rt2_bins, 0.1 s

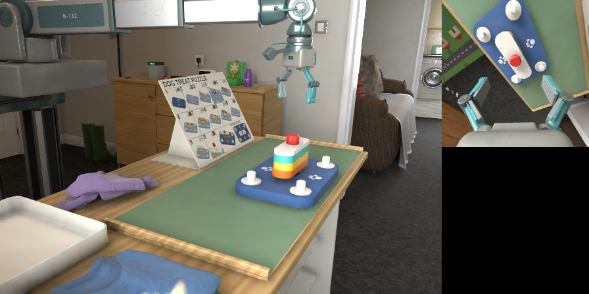R 854 144 238, 0 0 -100, -85 53 0, 96. Camera 1121 -847 389, -42 87 -27, 90 44 1

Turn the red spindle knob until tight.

1 128 128 128 128 128 128 0
